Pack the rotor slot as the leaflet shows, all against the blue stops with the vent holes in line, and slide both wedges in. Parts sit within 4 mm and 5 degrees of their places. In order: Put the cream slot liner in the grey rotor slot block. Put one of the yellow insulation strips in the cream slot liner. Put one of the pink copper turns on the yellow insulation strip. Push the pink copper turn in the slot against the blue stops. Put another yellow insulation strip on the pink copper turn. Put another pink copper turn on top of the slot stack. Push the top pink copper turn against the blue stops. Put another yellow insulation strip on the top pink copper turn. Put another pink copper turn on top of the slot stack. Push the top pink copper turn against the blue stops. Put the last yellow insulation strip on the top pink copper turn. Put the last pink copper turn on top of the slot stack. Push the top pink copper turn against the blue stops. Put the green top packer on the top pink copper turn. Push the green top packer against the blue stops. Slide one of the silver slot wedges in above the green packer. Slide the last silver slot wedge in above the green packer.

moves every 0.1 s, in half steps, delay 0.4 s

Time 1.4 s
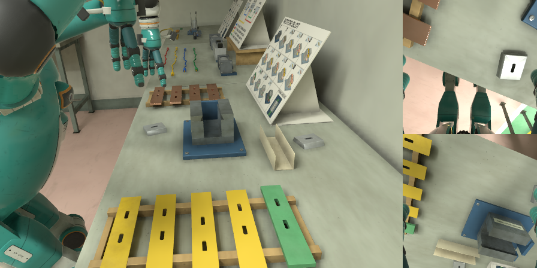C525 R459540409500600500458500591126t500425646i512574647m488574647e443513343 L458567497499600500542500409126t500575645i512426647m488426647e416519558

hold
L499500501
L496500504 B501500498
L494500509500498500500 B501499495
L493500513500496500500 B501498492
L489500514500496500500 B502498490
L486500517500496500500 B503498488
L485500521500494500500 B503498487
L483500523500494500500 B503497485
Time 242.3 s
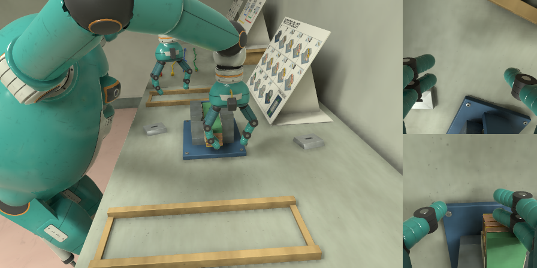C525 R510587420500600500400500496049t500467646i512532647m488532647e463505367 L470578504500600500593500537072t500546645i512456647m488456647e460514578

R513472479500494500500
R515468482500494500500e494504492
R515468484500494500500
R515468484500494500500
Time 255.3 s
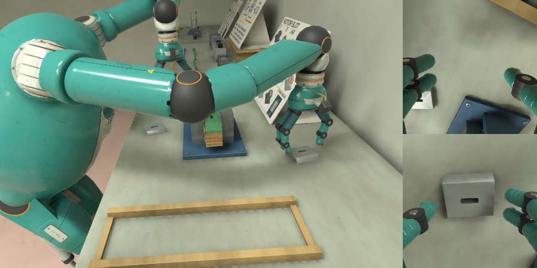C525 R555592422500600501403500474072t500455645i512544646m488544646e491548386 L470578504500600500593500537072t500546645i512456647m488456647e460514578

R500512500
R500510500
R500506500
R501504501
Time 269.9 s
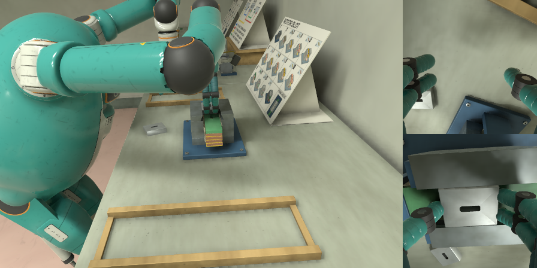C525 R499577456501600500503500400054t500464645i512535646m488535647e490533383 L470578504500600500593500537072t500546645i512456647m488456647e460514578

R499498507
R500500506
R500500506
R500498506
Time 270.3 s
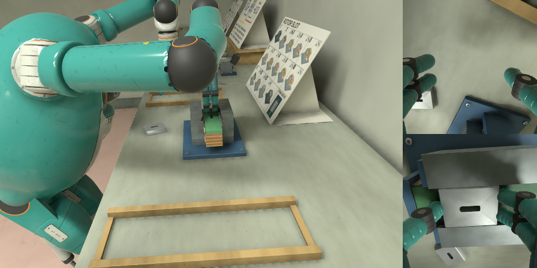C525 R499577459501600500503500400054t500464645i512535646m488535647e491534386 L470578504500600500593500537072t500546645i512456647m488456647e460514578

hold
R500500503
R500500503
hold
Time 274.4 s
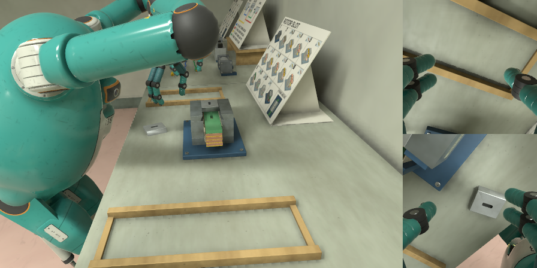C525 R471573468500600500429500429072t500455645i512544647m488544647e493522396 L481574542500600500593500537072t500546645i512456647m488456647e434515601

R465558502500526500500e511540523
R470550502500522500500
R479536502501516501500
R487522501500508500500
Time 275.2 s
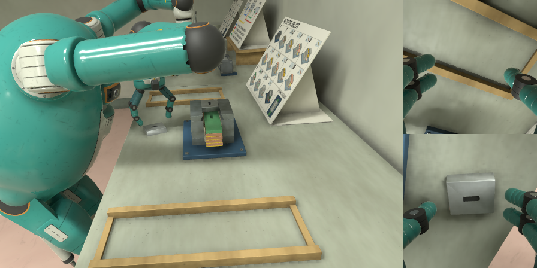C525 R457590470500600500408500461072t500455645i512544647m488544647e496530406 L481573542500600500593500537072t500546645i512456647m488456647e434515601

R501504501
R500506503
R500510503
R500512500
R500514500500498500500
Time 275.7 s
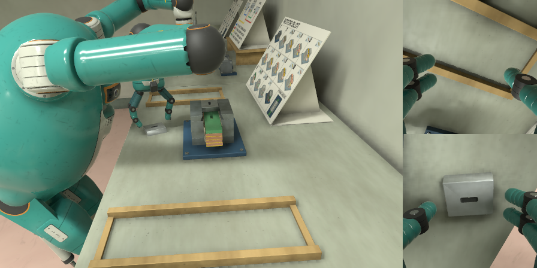C525 R457591470500600500407500462072t500455645i512544647m488544647e496531406 L481573542500600500593500537072t500546645i512456647m488456647e434515601

R500514500
R500514500
R500512500
R500510500
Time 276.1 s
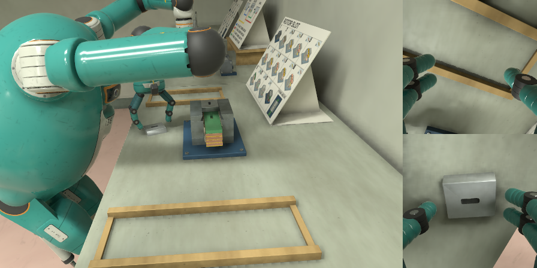C525 R457593470500600500407500462072t500455645i512544647m488544647e496533407 L481574542500600500593500537072t500546645i512456647m488456647e434515601

R501508501
hold
R500502500
hold
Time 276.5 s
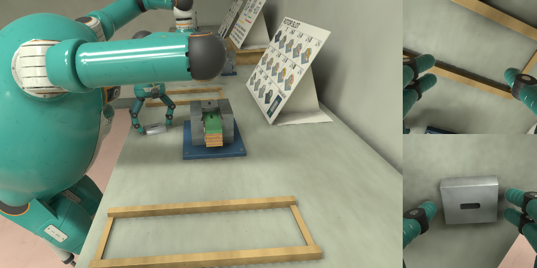C525 R457597470500600500408500461072t500455645i512544647m488544647e496535407 L481574542500600500593500537072t500546645i512456647m488456647e434515601

hold
hold
Rt500509500i500492500m500492500
Rt500512500i500488500m500488500
Rt500512500i500488500m500488500
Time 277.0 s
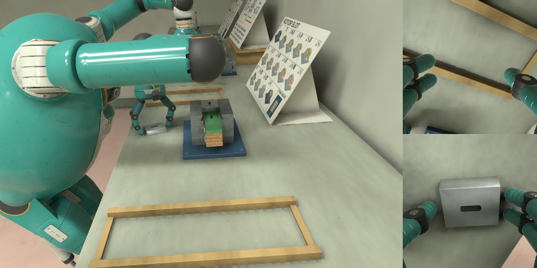C525 R457598471500600500408500461072t500455645i512544647m488544647e496536407 L481574542500600500593500537072t500546645i512456647m488456647e434515601

Rt500503500i500498500m500498500
Rt500510498i500494499m500494499
Rt500518495i500487497m500487497
Rt500522494i500484496m500483496
Ri500484497m500484497
Rt500523494i500482496m500482496
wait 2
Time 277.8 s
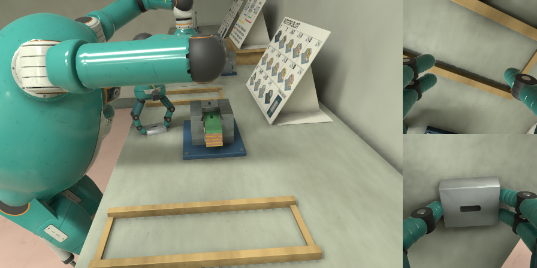C525 R457598471500600500408500461054t500465645i512536646m488536646e496536407 L481574542500600500593500537072t500546645i512456647m488456647e434515601

R500498500
R500496500
R500494500
R500492500
R501490501
R500490500
R500488500
R500488500
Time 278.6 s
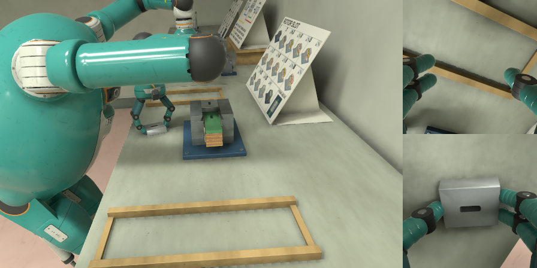C525 R457597471500600500408500461054t500465645i512536646m488536646e496535407 L481573542500600500593500537072t500546645i512456647m488456647e434515601

R500490500
R500492500
R500494500
R500496500
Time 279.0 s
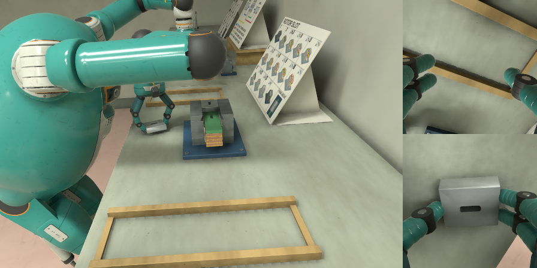C525 R457595471500600500408500461054t500465645i512536646m488536646e496534407 L481574542500600500593500537072t500546645i512456647m488456647e434515601

hold
hold
R503494500500498500500
R503488500500496500500
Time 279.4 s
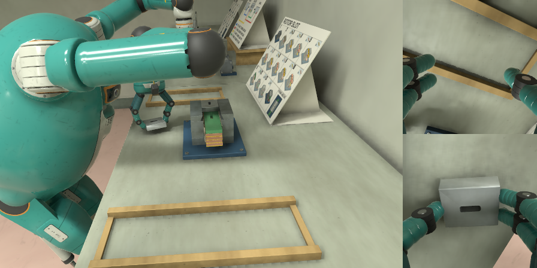C525 R457593471500600500408500461054t500465645i512536646m488536646e496533407 L481574542500600500593500537072t500546645i512456647m488456647e434515601

R506480497500494500500
R507470496500490500500
R508462494500488500500
R510460493500488500500
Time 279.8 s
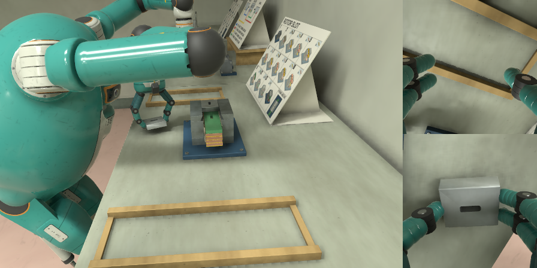C525 R458592471500600500408500460054t500465645i512536646m488536646e496532406 L481574542500600500593500537072t500546645i512456647m488456647e434515601

R513458493500486500500
R511458491500486500500
R510458493500486500500
R511458491500486500500e490472487
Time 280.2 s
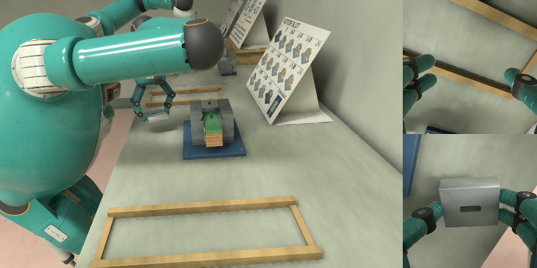C525 R459585470500600500411500454054t500465645i512536646m488536646e496529404 L481573542500600500593500537072t500546645i512456647m488456647e434515601

R515464487500484500500
R521472481500480500500
R528484474500476500500
R537492469500474500500
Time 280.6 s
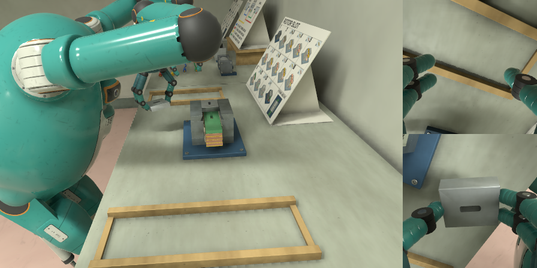C525 R462576468500600500417500444054t500465645i512536646m488536646e494524401 L481573542500600500593500537072t500546645i512456647m488456647e434515601

R539498466500472500500
R541498464499470499500
R541500464499470499500
R539500466500470500500
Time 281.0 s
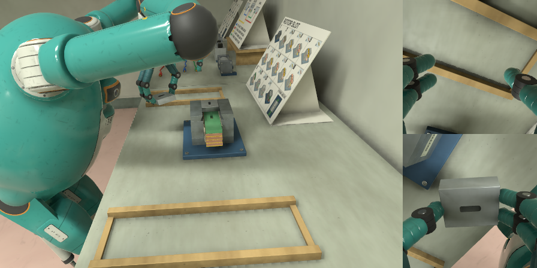C525 R467571463500600501427501432054t500465645i512536646m488536646e492521394 L481574542500600500593500537072t500546645i512456647m488456647e434515601

R538500464500470500500
R538498464500470500500
R538498464499470499500
R538500464499472499500
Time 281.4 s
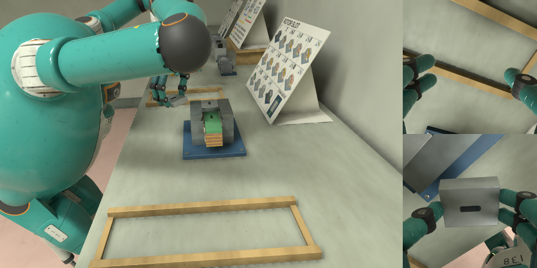C525 R476571456500600500444500417054t500465645i512536646m488536646e489524384 L481574542500600500593500537072t500546645i512456647m488456647e434515601

R537500463500472500500
R537500463500472500500
R532500464500474500500
R530500467499478499500
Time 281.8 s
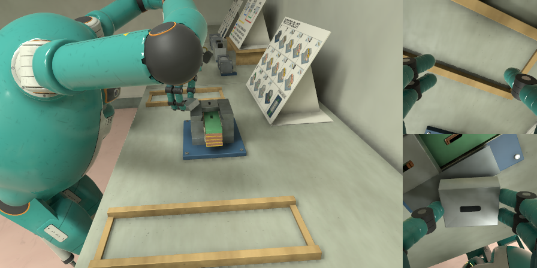C525 R485571447500600500466500406054t500465645i512536646m488536646e484527374 L481573542500600500593500537072t500546645i512456647m488456647e434515601

R528502466499480499500
R528502463500480500500e477496472
R527502462500480500500e474494469
R524500465500482500500
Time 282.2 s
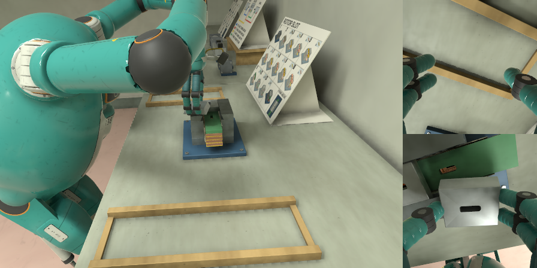C525 R492571439500600500484500401054t500465645i512536646m488536646e480528367 L481573542500600500593500537072t500546645i512456647m488456647e434515601

R520504474499486499500
R513512484499490499500
R507514493
R504514499
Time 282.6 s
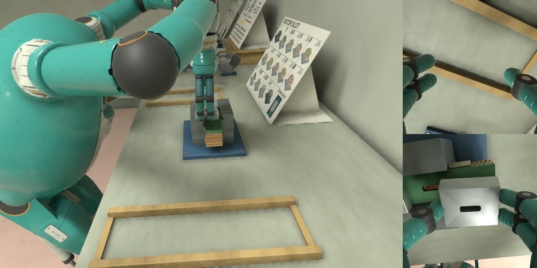C525 R498571431500600500499500400054t500465645i512536646m488536646e475528362 L481573542501600500593500537072t500546645i512456647m488456647e434515601

R503514500
R501514501
R501510501501500499500
R501504501
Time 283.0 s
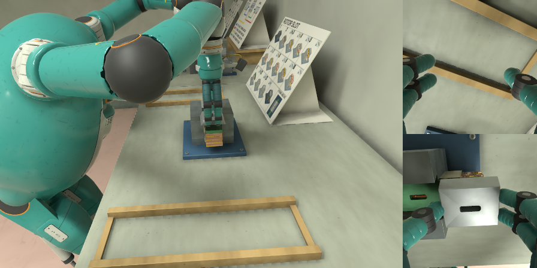C525 R500574429500600500503500400054t500465645i512536646m488536646e474528360 L481574542500600500593500537072t500546645i512456647m488456647e434515601

hold
R500500500
hold
hold
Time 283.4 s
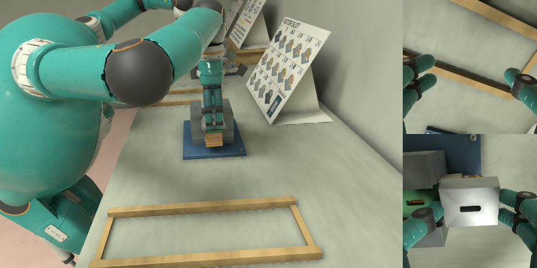C525 R500577429501600500503500400054t500465645i512536646m488536646e474530360 L481574542500600500593500537072t500546645i512456647m488456647e434515601

hold
R499500501
R499500504
R497500506
R499500504
R499500504
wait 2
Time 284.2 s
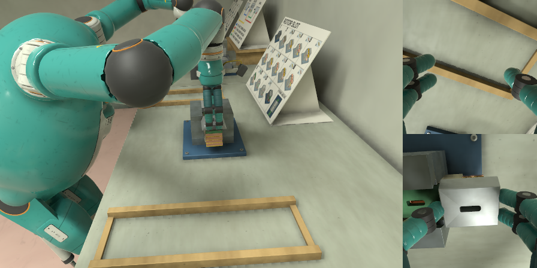C525 R500577430501600500503500400054t500465645i512536646m488536646e474530360 L481573542500600500593500537072t500546645i512456647m488456647e434515601

hold
hold
hold
R500500503
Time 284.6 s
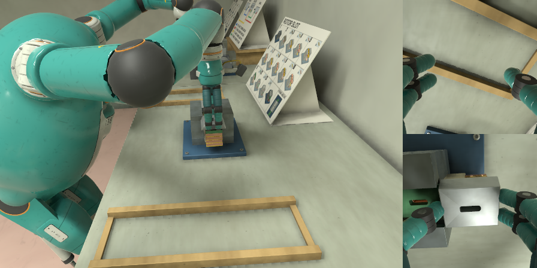C525 R500577431501600500503500400054t500465645i512536646m488536646e475530361 L481574542500600500593500537072t500546645i512456647m488456647e434515601

hold
R500500503
hold
R500500503
R501498504
R499498504
R499498504
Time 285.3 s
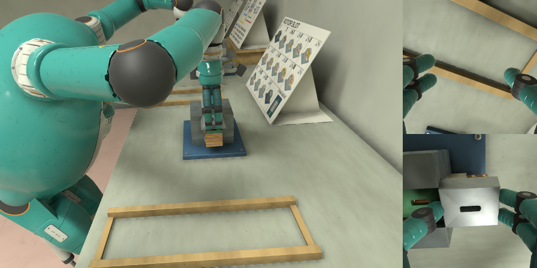C525 R500577431501600500503500400054t500465645i512536646m488536646e475530361 L481574542500600500593500537072t500546645i512456647m488456647e434515601

hold
hold
hold
R499498501
